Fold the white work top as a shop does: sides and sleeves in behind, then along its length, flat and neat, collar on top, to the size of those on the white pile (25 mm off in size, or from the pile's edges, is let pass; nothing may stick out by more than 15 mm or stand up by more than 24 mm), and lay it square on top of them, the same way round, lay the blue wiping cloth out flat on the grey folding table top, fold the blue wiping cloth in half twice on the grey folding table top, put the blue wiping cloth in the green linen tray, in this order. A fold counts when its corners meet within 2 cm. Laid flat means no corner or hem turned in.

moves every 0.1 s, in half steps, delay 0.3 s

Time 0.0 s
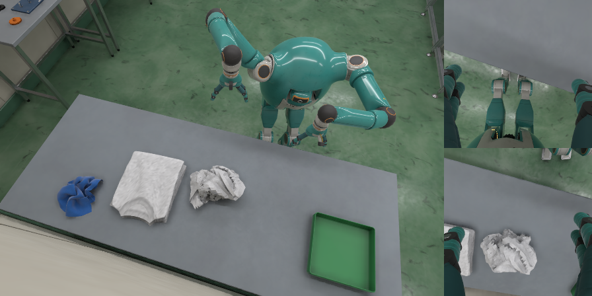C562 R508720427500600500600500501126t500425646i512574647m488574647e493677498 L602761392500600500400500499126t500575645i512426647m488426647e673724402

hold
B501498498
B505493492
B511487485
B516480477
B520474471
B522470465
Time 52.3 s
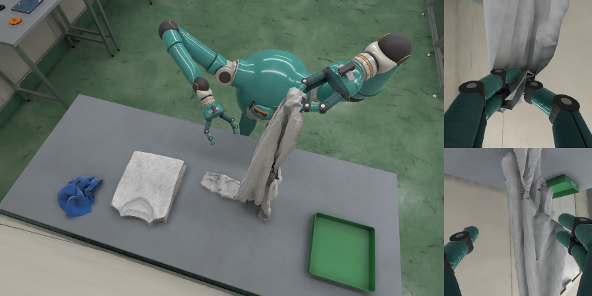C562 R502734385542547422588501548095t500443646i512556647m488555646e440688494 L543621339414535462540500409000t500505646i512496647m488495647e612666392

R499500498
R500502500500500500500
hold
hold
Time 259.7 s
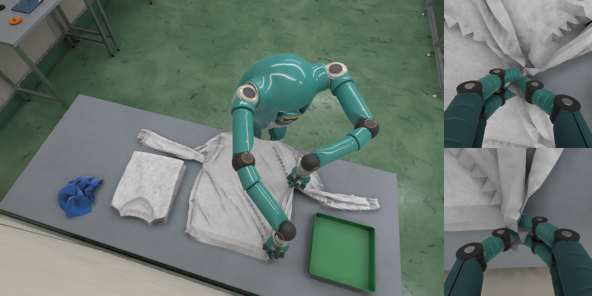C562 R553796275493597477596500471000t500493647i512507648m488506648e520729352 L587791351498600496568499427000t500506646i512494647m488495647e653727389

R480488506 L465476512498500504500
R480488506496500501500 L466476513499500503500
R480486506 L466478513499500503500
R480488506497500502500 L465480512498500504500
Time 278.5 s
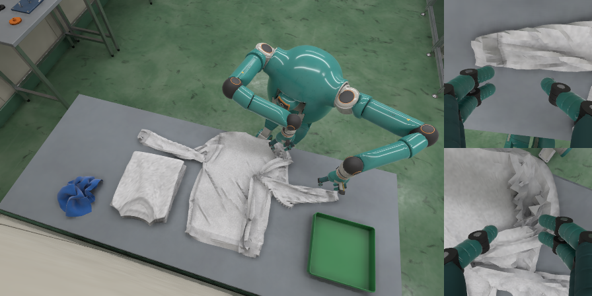C562 R576785397497600501600503508048t500467645i512532646m488532647e511713434 L628787347497600501401497514055t500536645i512465646m488465647e696712372

R537536483 L531532489500504500500
R522538490 L518534495500502500500
R510538493499502498500 L509532496
R505538497 L503532498
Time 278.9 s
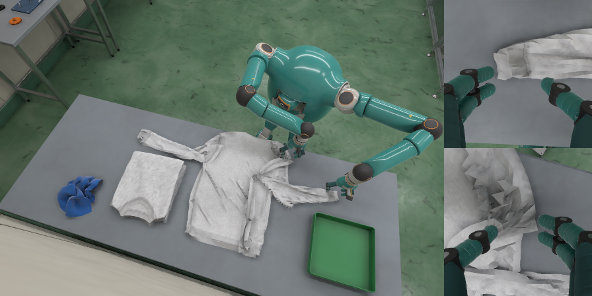C562 R588792391494600501600506499047t500467645i512531646m488531646e526717426 L638794343496600501402496520055t500536645i512465646m488465647e701710377

R503538501500500500500 L502532499
R503532501 L502526499
R500524500 L502518499
R500512500
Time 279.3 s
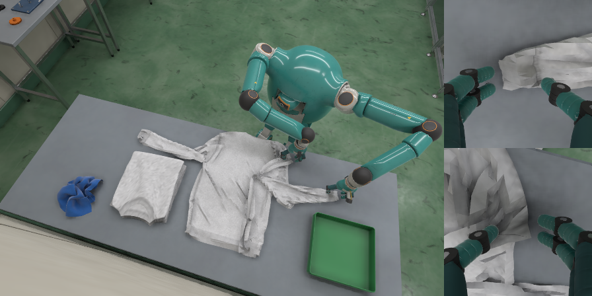C562 R591800390495600500600505498047t500468645i512531646m488531646e530723424 L640801342496600501402496521055t500536645i512465646m488465647e701711377

R500504500 L501504502
hold
hold
Rt500503500i500498500m500498500 Lt500497500i500503500m500503500
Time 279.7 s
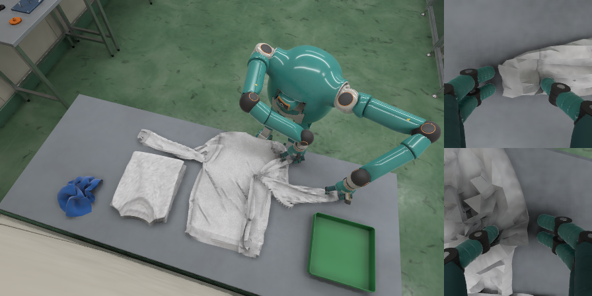C562 R591804390495600501600505498047t500468645i512531646m488531646e530726424 L640804342496600501402496521055t500536645i512465646m488465647e700712375

R497502499t500504499 Lt500496500
R496502501499500498500t500509498i500494499m500494499 L497500499499500498500t500497500m500503500
R494502499501500497500t500509498i500492499m500493499 Lt500492500i500508500m500509500
R494500499501500497500t500512497i500489498m500490498 L496500501501500497500t500499500i500501500m500501500
R497500499501500497500t500509498m500492499 L498500501501500497500t500493499i500505499m500505499
R498500501499500496500t500510497i500491498m500491498 L498500501t500487497i500509498m500509498
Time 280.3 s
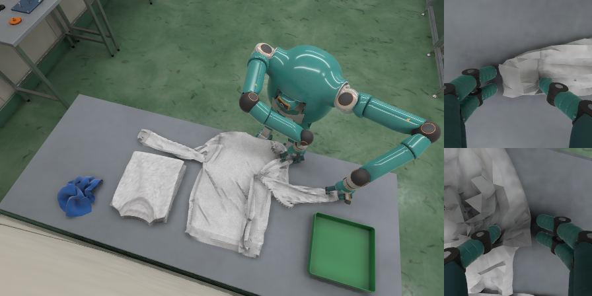C562 R591805390495600500600505499040t500472645i512529646m488529646e530726424 L640804342496600501402496520049t500534645i512467646m488467647e700712375

R497500502t500509498i500492498m500492498 L497498499499500498500t500484495i500512497m500513497
R496500501t500507499i500493499m500493499 Lt500487496i500511498m500511497
R496500501501500497500t500505499i500495499m500494499 L498500501501500497500t500491498i500509499m500509499
Rt500505500i500495500m500495500 L498502501501500497500t500494499i500507499m500506499
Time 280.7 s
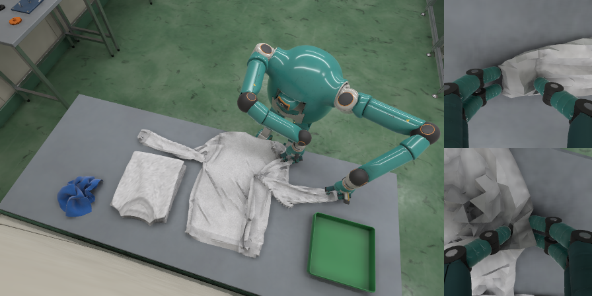C562 R590805390498600500600502499017t500484642i512518644m488519644e528726425 L640804342498600501402498520034t500525644i512473646m488474646e699713375

R497500499i500495500m500495500 L497500499499500498500t500495499i500506499m500506499
R499500498499500498500t500504499i500495499m500495499 Lt500495499i500506499m500505499
Rt500505499i500495499m500495499 Lt500496500m500505500
Rt500505499i500495499m500495499 Lt500496500i500504500m500504500
